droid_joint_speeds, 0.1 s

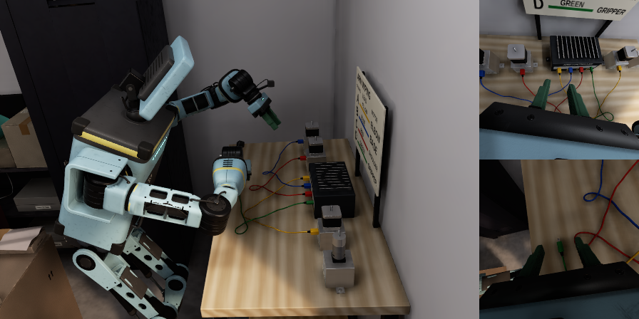R joints 96 2 -83 96 -108 61 -2, 390 195 65, -3 60 -80, 100 5 0, 60. L joints 108 55 -57 118 -109 90 46, 542 247 270, 60 -14 -79, -21 -98 1, 34. Torso joints 422. Base. Camera 642 -1242 938, -15 87 -48, 99 12 -8

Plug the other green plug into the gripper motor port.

[-0.02, -0.03, -0.02, 0.00, -0.04, -0.01, 0.03, 0.45, 0.00, 0.00, 0.00, 0.00, 0.00, 0.00, 0.00, 0.69, 0.000, 0.000, 0.000, 0.00]
